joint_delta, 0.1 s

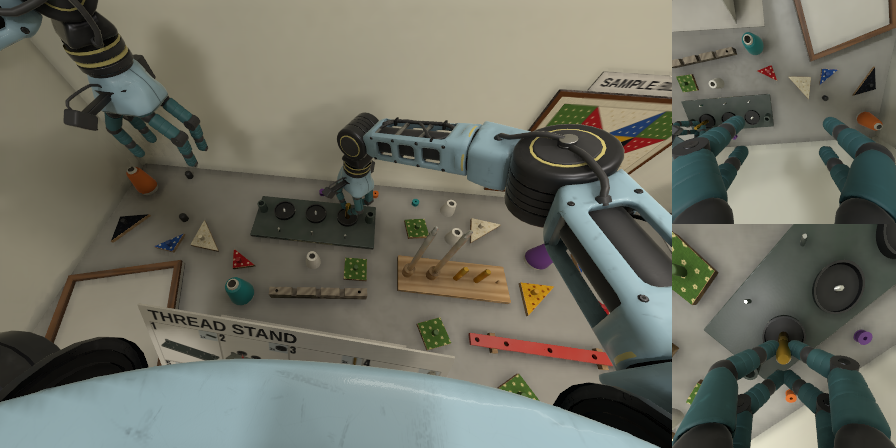R joints 84 4 -110 62 95 -69 12, 520 -3 64, 0 0 -100, 71 71 0, 6, tips 19 -12 130, 19 11 130, -19 4 131, -19 -5 130. L joints 121 69 -107 109 -76 98 121, 434 317 313, 0 -1 -100, 13 99 -1, 80, tips 18 48 131, 19 -48 131, -19 -49 131, -19 48 131. Torso joints 741. Base. Head 5 59. Camera 121 8 625, 51 4 -86, 9 -100 0

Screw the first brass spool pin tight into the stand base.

R516506478517518511638494t500522488i501465475m500464472r500536472 L501499501498501502500501t500500500i500500500m500500500r500500500 T498 B500500500
